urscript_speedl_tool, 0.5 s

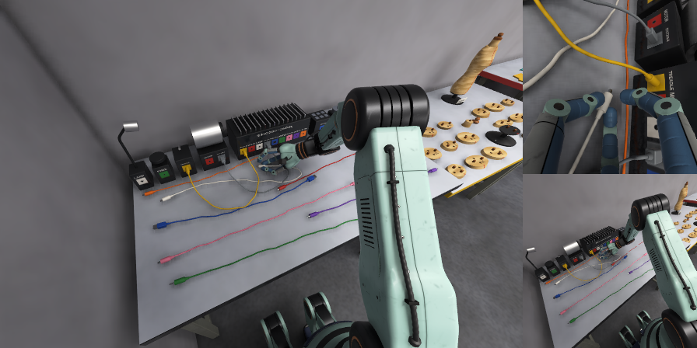R 10 574 565, -83 54 13, -13 -42 90, 18, tips 0 -16 147, 20 11 147, -11 7 147. Base. Camera 593, 0 75 67, 100 0 0

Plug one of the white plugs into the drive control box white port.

speedl(in_tool([0.000, 0.000, 0.000, 0.00, 0.00, 0.00]), a=5)
rq_move(250)
set_thumb([0.000, 0.011, -0.001])
set_index([0.000, 0.000, 0.000])
set_middle([0.000, 0.000, 0.000])
set_base([0.000, 0.000, 0.000])
